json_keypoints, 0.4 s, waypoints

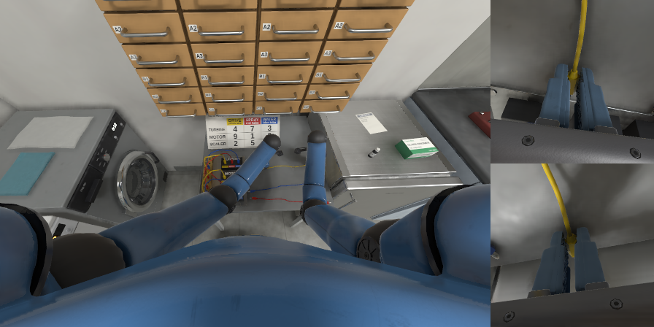R 529 -406 26, -2 -33 -94, 100 -4 0, 12. L 513 -76 25, -1 26 -97, -100 -5 0, 12. Base. Camera 98 -3 794, 50 -2 -86, -4 -100 0
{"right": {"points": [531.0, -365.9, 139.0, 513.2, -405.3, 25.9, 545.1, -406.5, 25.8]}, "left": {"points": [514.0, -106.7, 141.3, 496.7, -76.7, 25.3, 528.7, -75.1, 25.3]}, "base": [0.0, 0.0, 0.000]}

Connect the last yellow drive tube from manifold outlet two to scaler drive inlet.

{"right": {"points": [497.2, -313.2, 174.3, 488.9, -306.1, 54.4, 508.5, -310.0, 54.5]}, "left": {"points": [523.9, -11.9, 253.8, 521.6, -32.6, 135.2, 541.8, -29.6, 136.0]}}
